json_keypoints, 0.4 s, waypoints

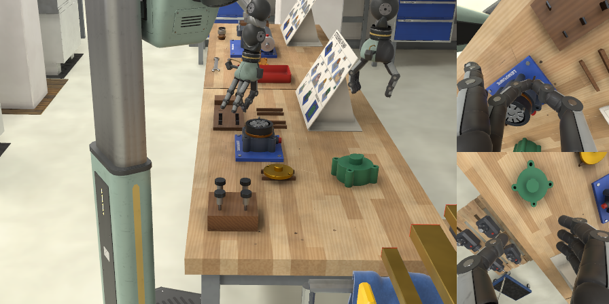R 551 -292 258, -4 0 -100, -56 83 3, 75, tips 0 -47 145, 23 45 146, 0 45 147, -23 45 147. L 366 97 118, -14 -4 -99, 94 29 -15, 0, tips 0 7 144, 23 -83 143, 0 -6 146, -23 -80 145. Base. Camera -657 -1524 806, 47 78 -41, 86 -51 1
{"right": {"points": [556.0, -292.6, 377.4, 577.1, -331.5, 256.2, 524.4, -252.7, 258.9], "thumb": [0.0, -47.3, 144.5], "index": [23.0, 45.3, 146.3], "middle": [0.0, 45.3, 146.6], "ring": [-23.0, 44.8, 146.8]}, "left": {"points": [383.5, 102.3, 236.8, 375.8, 100.2, 116.6, 356.9, 94.4, 119.6], "thumb": [0.0, 7.0, 143.8], "index": [23.0, -83.5, 143.4], "middle": [0.0, -6.2, 146.4], "ring": [-23.0, -79.5, 144.8]}, "base": [0.0, 0.0, 0.000]}

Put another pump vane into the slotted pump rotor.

{"right": {"points": [555.7, -293.3, 377.3, 576.7, -331.8, 256.1, 524.3, -253.6, 258.8], "thumb": [0.0, -47.2, 144.5], "index": [23.0, 46.0, 146.3], "middle": [0.0, 45.7, 146.6], "ring": [-23.0, 45.5, 146.6]}, "left": {"points": [373.7, 17.4, 257.8, 365.6, 17.3, 137.7, 345.8, 17.0, 140.7], "thumb": [0.0, -21.7, 124.3], "index": [23.0, -88.4, 140.1], "middle": [0.0, 38.8, 109.3], "ring": [-23.0, -79.1, 145.0]}, "base": [0.1, -0.1, 0.000]}
